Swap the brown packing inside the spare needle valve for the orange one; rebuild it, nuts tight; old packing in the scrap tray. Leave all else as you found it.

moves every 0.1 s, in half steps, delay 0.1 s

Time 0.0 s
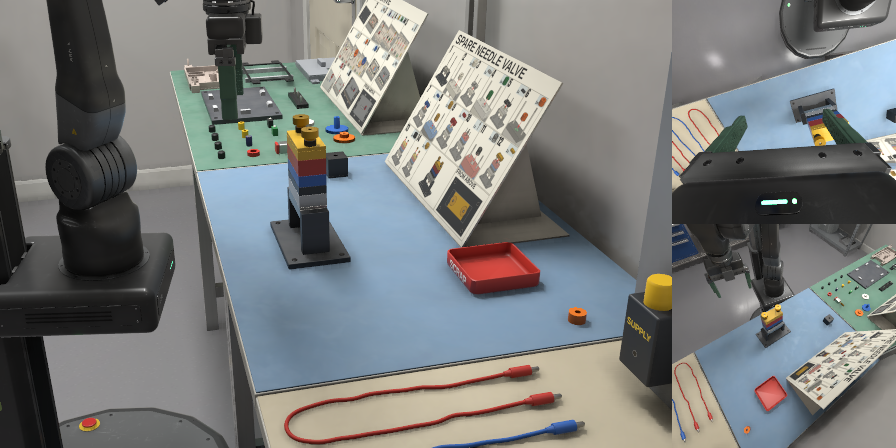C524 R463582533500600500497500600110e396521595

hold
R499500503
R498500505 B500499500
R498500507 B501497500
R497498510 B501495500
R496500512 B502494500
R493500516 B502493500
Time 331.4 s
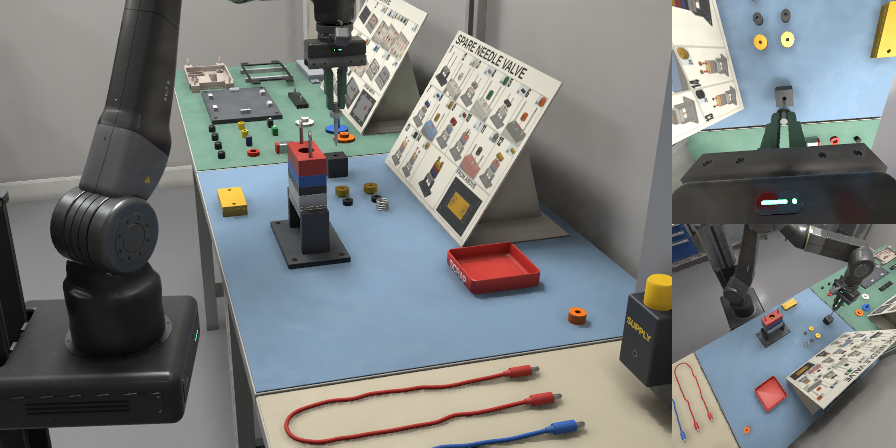C524 R499615640500600500403500476011e438532575

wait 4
R499498496
hold
hold
hold
R497500499
R496504500
R496508500
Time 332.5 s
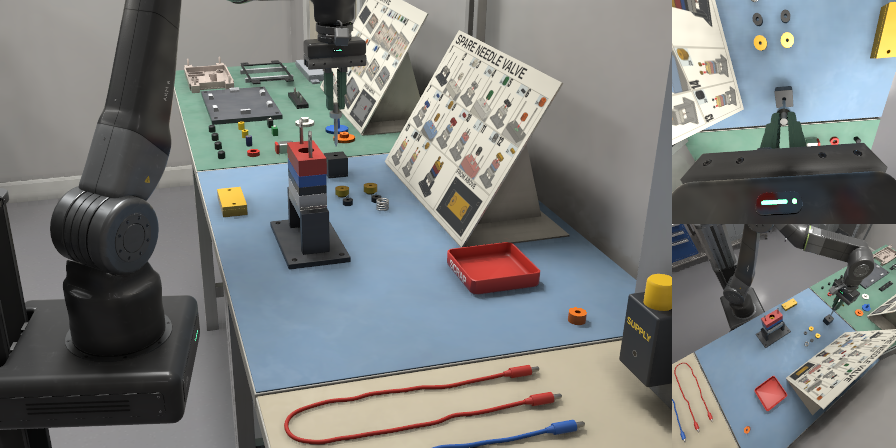C524 R499615640500600500403500476011e438532574

R497510499
R499510498
R499510498
R499508498
R499508498
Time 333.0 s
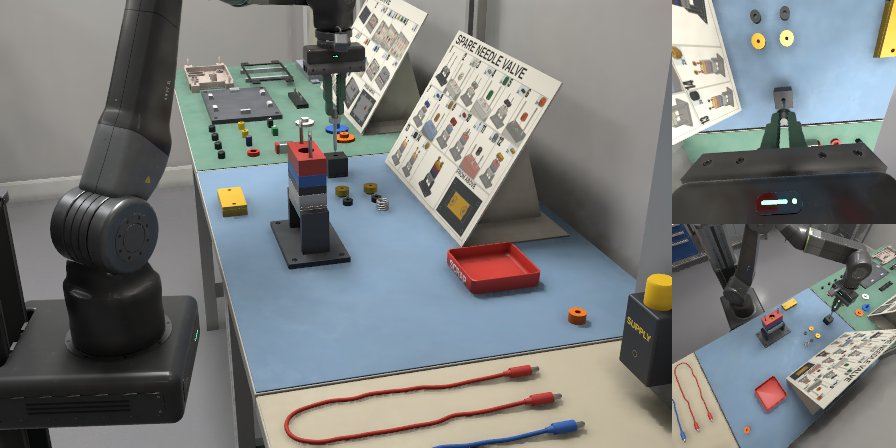C524 R499618640500600500403500476011e439532575

R499508498
R499510498
R499510498
R499508498
R499506498
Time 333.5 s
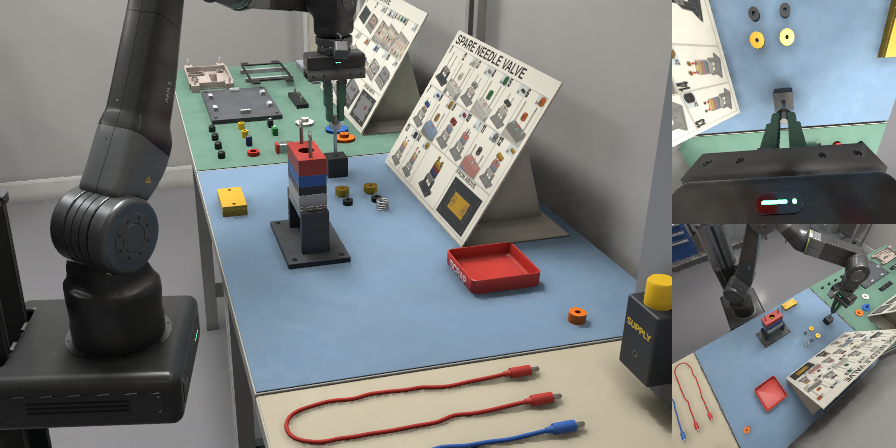C524 R499621640500600500403500476011e439533576

hold
R499500496
hold
hold
hold
R499502498
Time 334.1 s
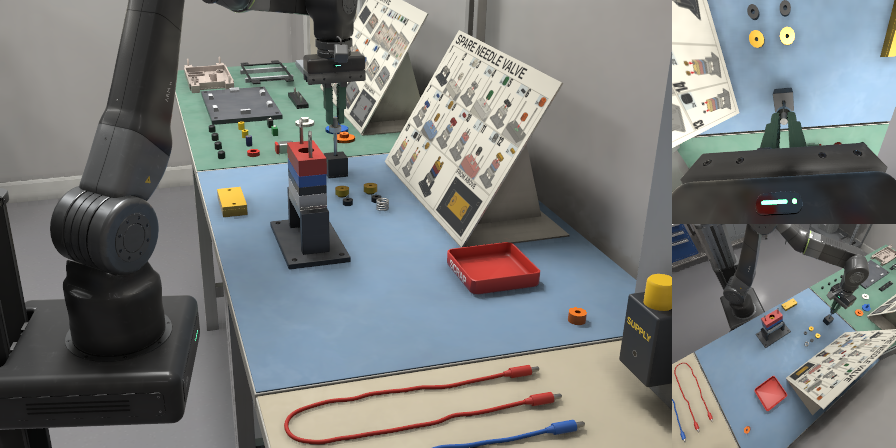C524 R499622640500600500403500476011e439533576

R500506500
R500508500
R499506498
R499506498
R499506498
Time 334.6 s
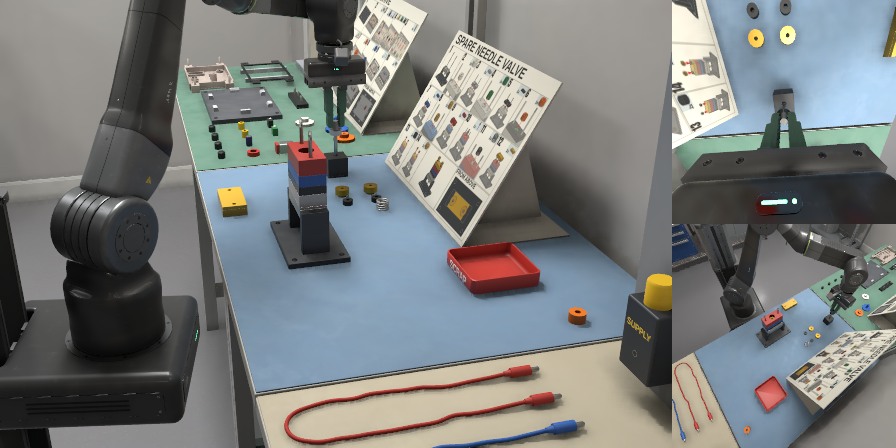C524 R499624641500600500403500476011e440533577

R499506498
R499506498
R499508498
R499508498
R499508498
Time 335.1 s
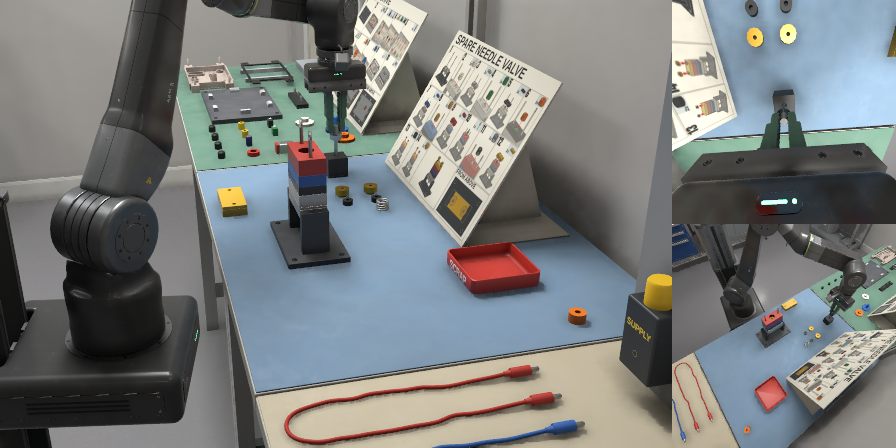C524 R499626641500600500403500476011e440534577

R499508498
R497508499
R497508497
R499508496
R499498498
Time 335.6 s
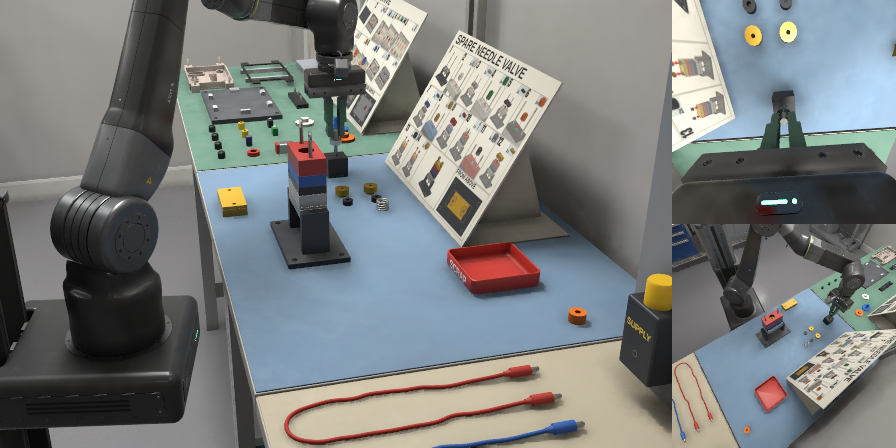C524 R499629641500600500403500476011e441534578

hold
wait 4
R499498496500500500525
hold
R499498498
hold
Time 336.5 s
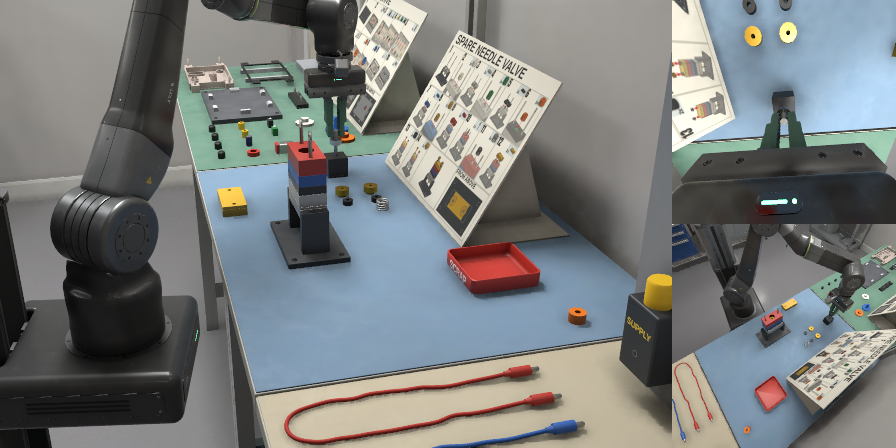C524 R499629641500600500403500476017e441534578

hold
hold
hold
hold
R499490498
R499478498500500500522
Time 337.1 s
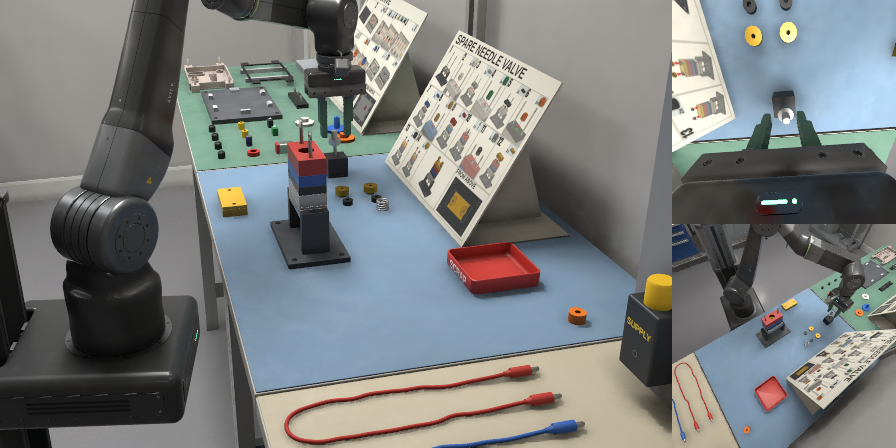C524 R499628641500600500403500476036e441534578

R499462498
R499450496
R497436486
R495428472
R492430452
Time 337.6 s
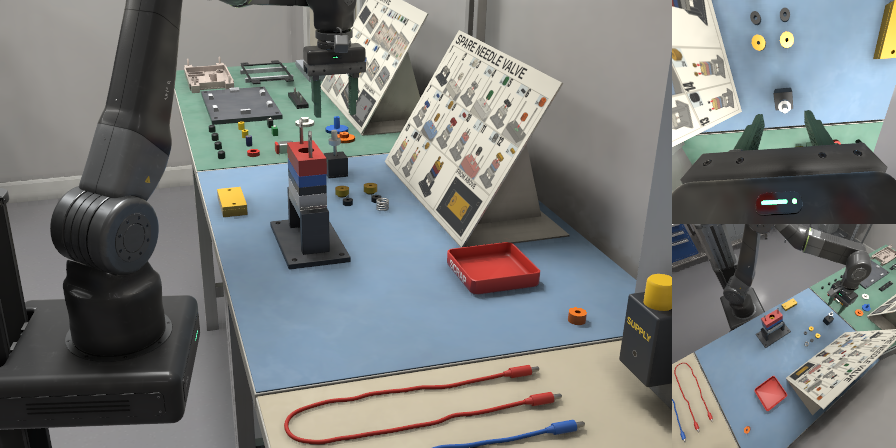C524 R499616639500600500403500476058e439532575

R488438436
R487448423
R487456419
R488462415
R487466413
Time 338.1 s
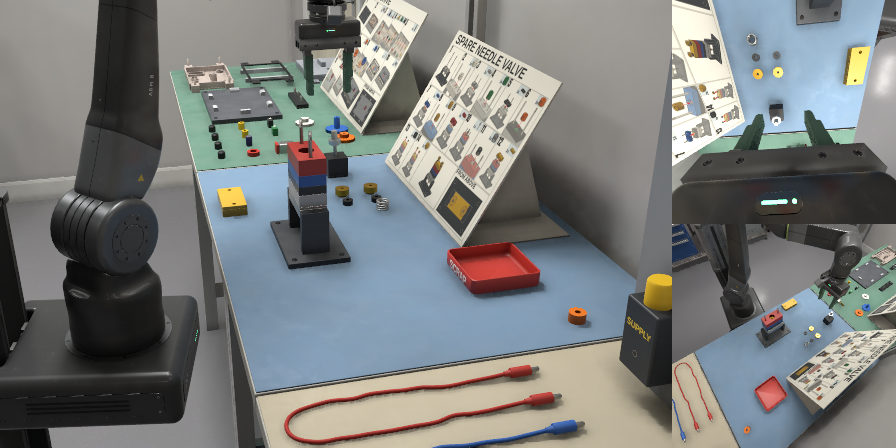C524 R496601620500600500403500476058e431525559

R487466413
R488466415
R488466415
R486468415
R485470413
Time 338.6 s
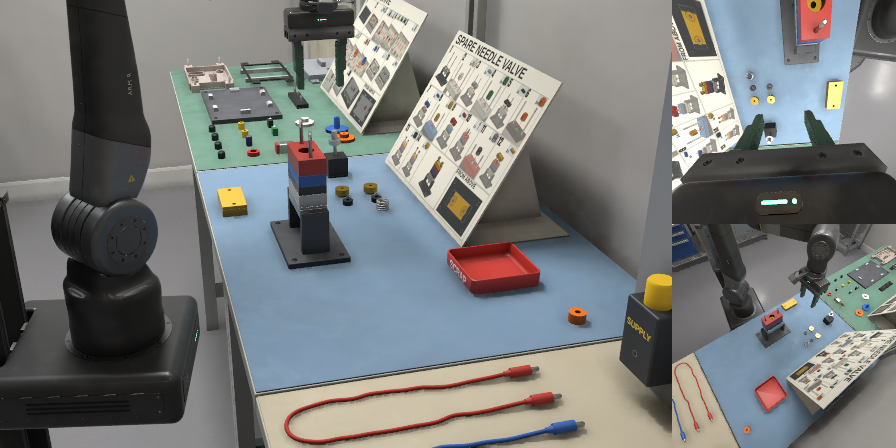C524 R492592597500600500403500476058e421521543

R487474413
R490482409
R490492409
R490504409
R492518413
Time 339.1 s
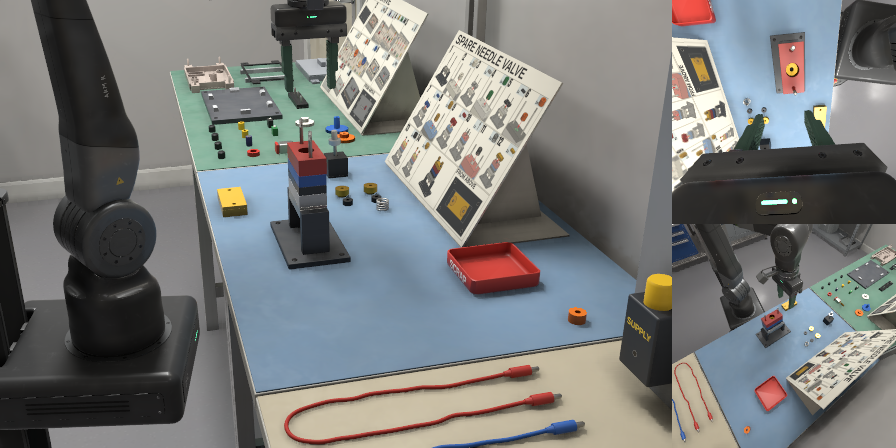C524 R489588574500600500403500476058e409521531

R493544432
R494568453
R498578477
R500574496
R501562504
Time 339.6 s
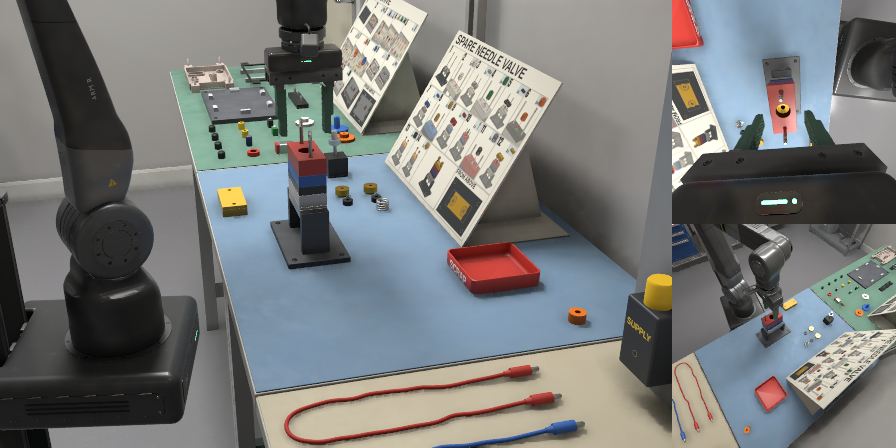C524 R487603560500600500403500476058e404521528

R501548502
R500532500
R500518500
R497508499
hold
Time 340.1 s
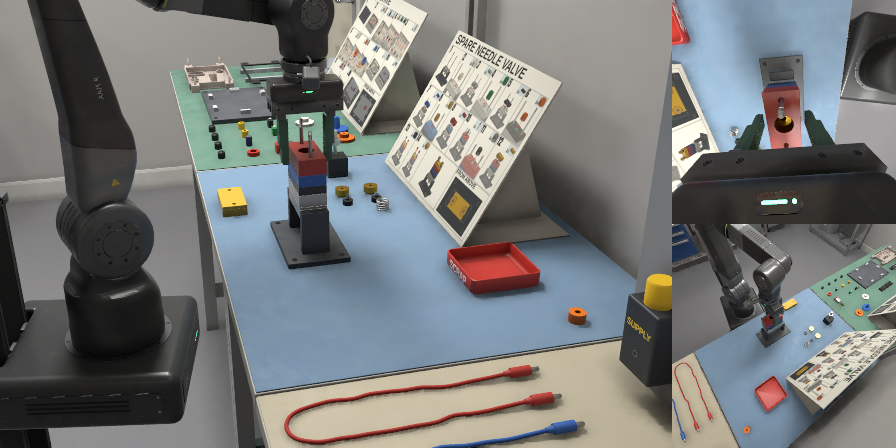C524 R488613561500600500403500476058e407521530

R500500500
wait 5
R500500500
hold
hold
R503500501
R503500501500500500494
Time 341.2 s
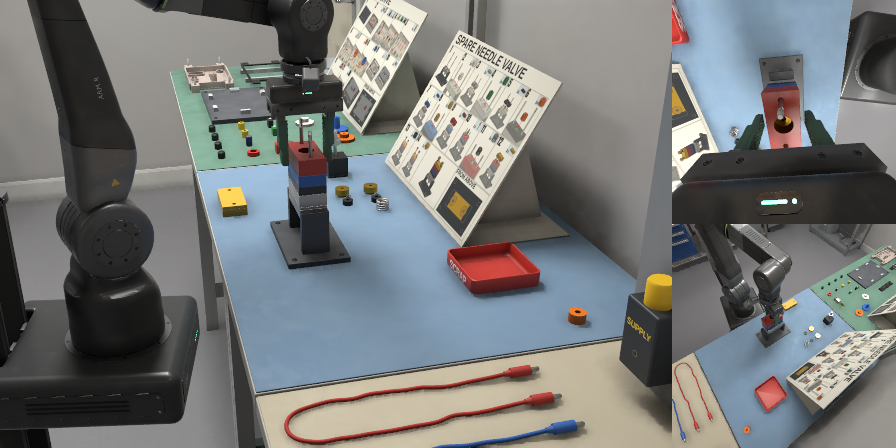C524 R487613561500600500403500476058e407521530

R502498499
hold
R499500498500500500494
hold
R500500500500500500494
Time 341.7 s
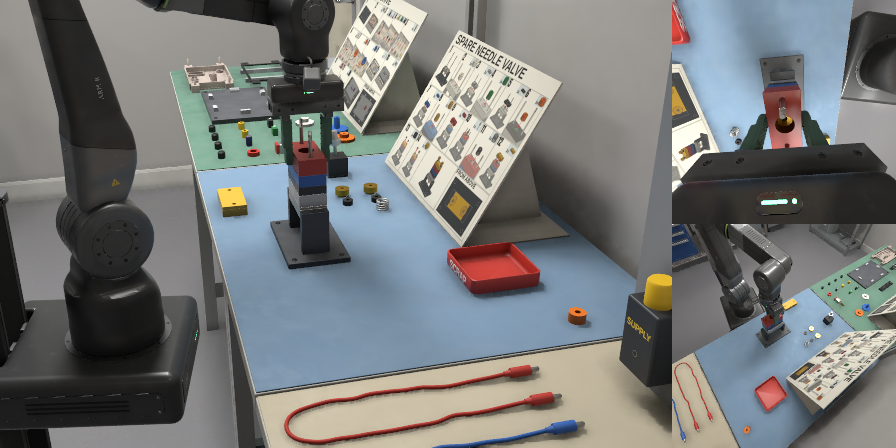C524 R488613561500600500403500476048e407521530

hold
R501498502502500499494
hold
R502500499500500500500
hold
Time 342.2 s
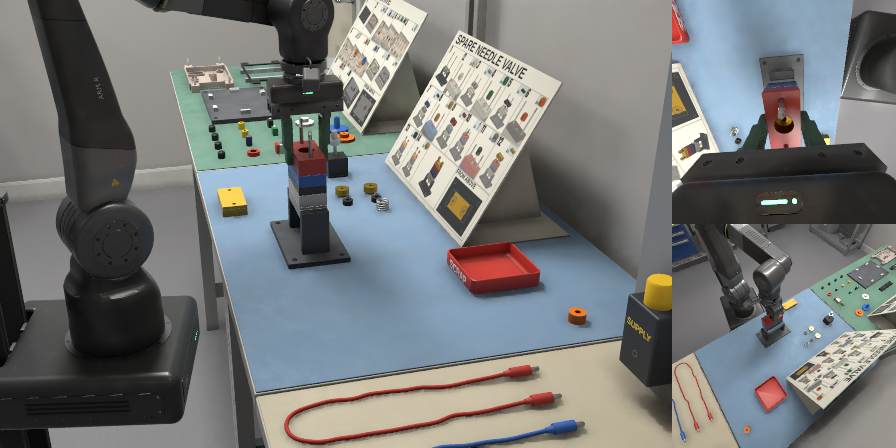C524 R488613561500600500403500476044e407521530

hold
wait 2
R502496499
R502490499
R502486499
R502486499
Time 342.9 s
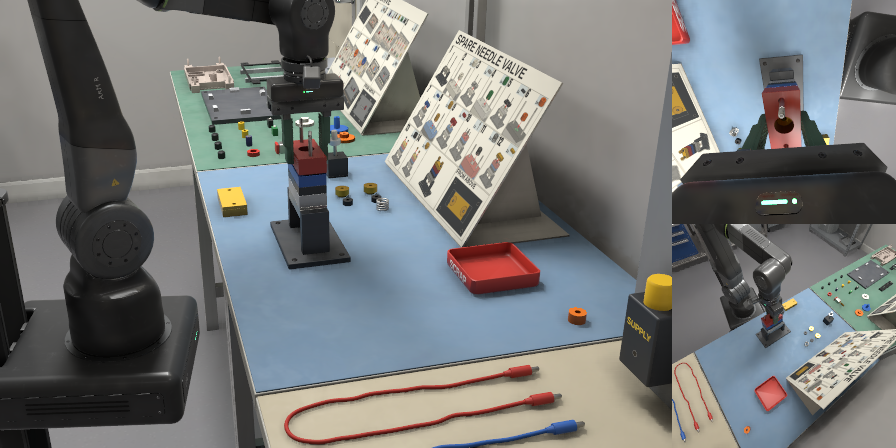C524 R488612561499600500403499476044e407521530

R502486499
R502486499
R502486499
R502486499
R502486499
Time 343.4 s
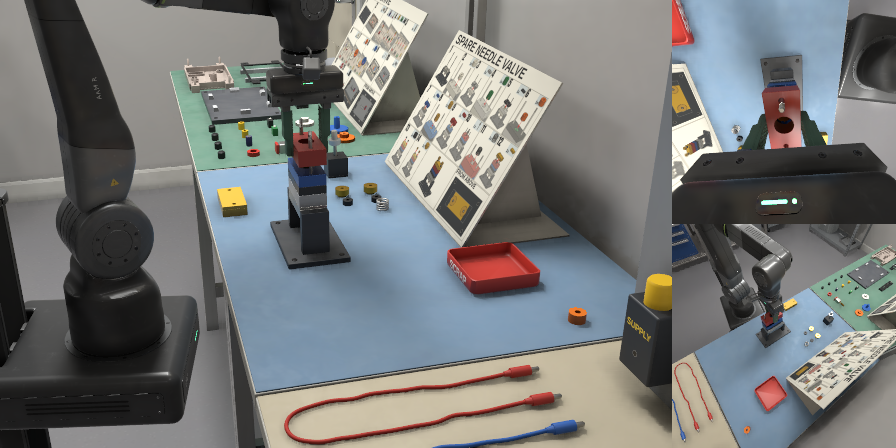C524 R488609561500600500403500476044e406521530

R502486499
R502486499
R502486499
R502486499
R502486499
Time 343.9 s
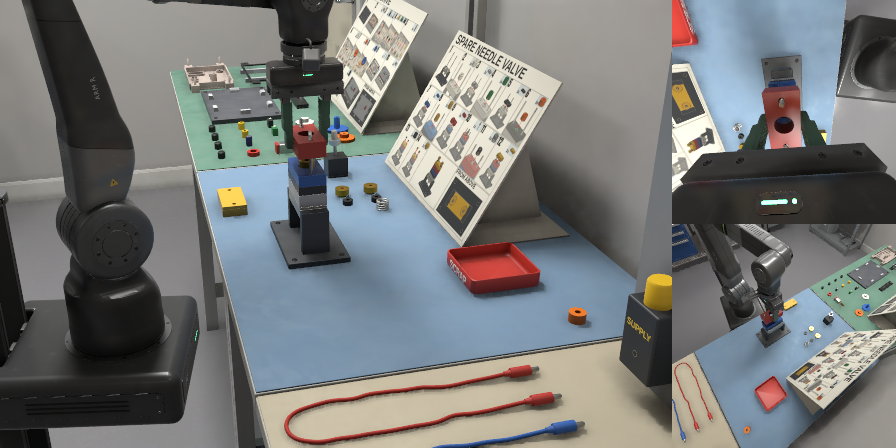C524 R488606561500600500403499476044e405521529

R502488499
R502488499
R502486499
R502486499
R502486499
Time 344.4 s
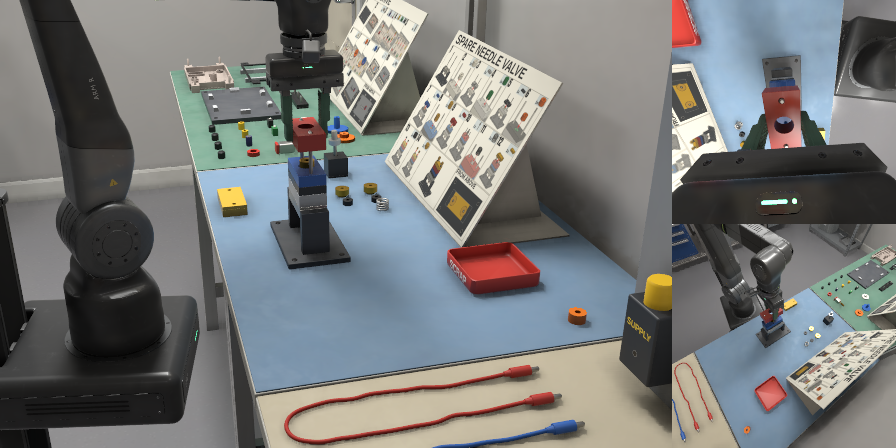C524 R488603561499600500403499476044e405521529

R503486501
R503486501
R502486499
R502486499
R502486499
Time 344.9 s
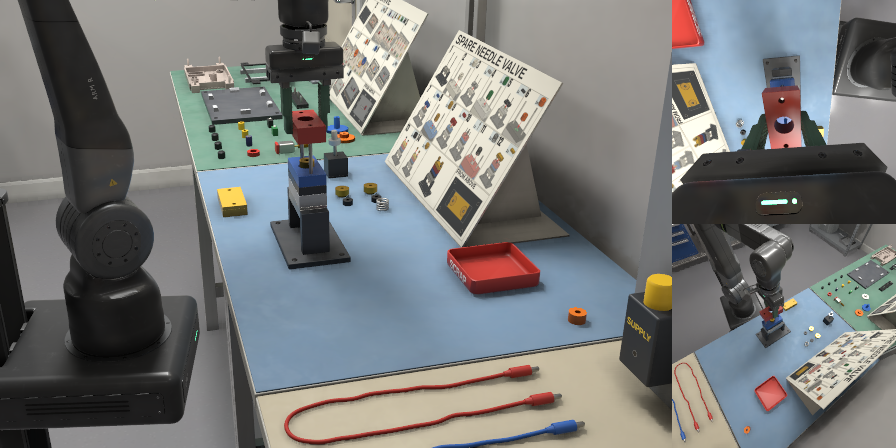C524 R488600561499600500403499476044e404521528

R503486501
R503486501
R502486499
R502486499
R502486499
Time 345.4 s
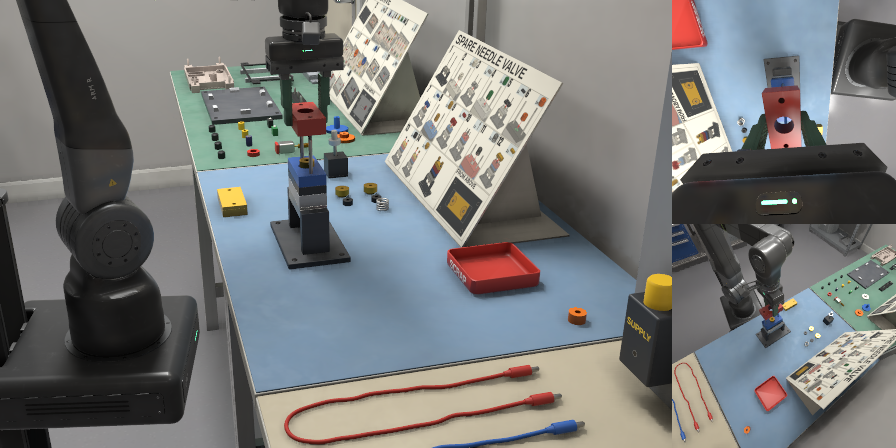C524 R488597561499600500403499476044e404521528

R501486502
R500488500
hold
R499496498
hold
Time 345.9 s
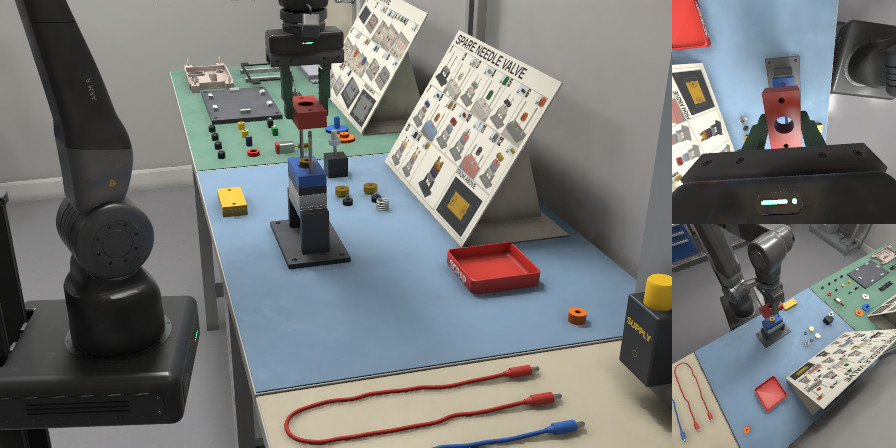C524 R488594561500600500403500476044e403521528

hold
R500492500
R501484502
R497474508
R492470518
R482480537
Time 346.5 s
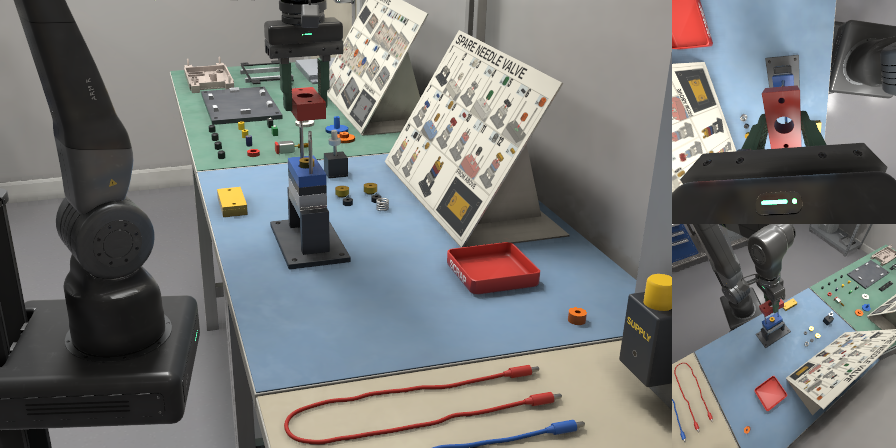C524 R488590562500600500403500476044e403521527

R474494555
R468502571
R464504579
R465508580
R466512578
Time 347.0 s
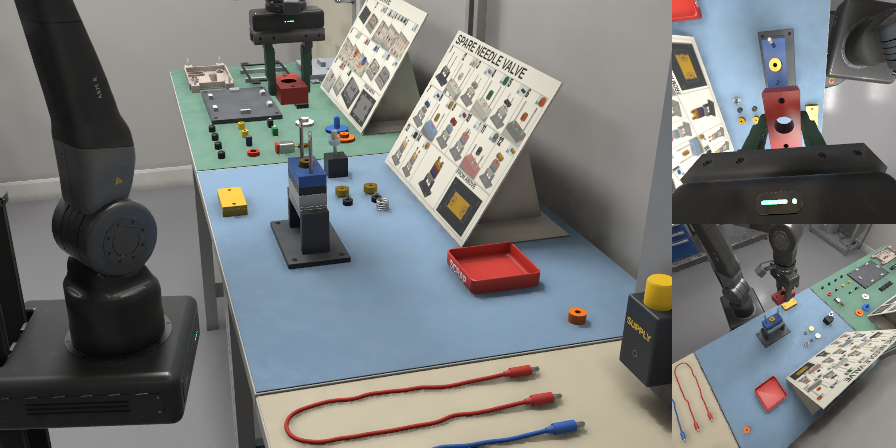C524 R480590579500600499403500476044e405521526

R466524573
R469536568
R475554557
R480568547
R482580535
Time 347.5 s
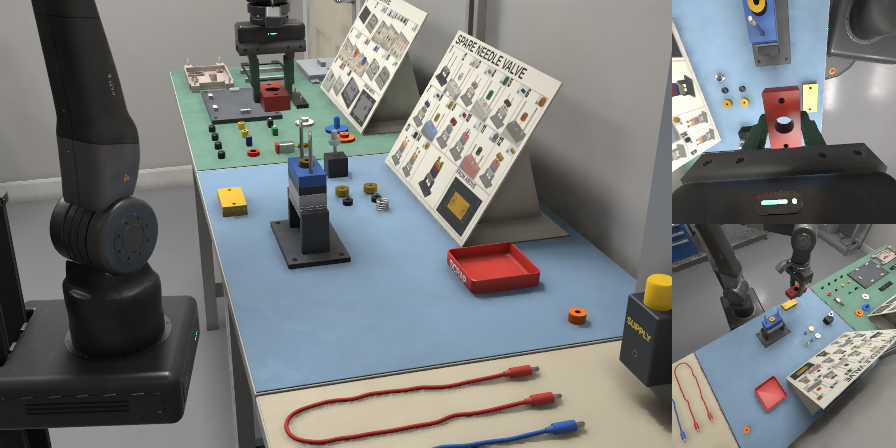C524 R472600597500600499403500476044e411521531

R483586528
R487586522
R491584516
R498586512
R501586508
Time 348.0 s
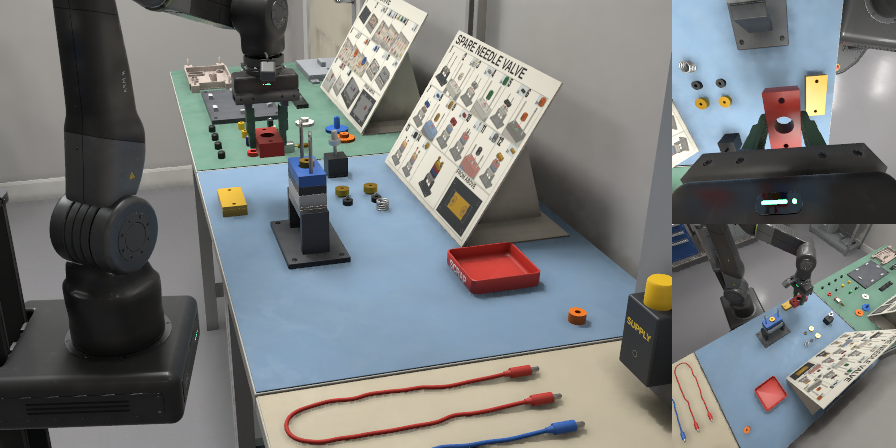C524 R469623605500600500403500476044e416521541

R500578504
R497566499
R499552496
R499538496
R499524496
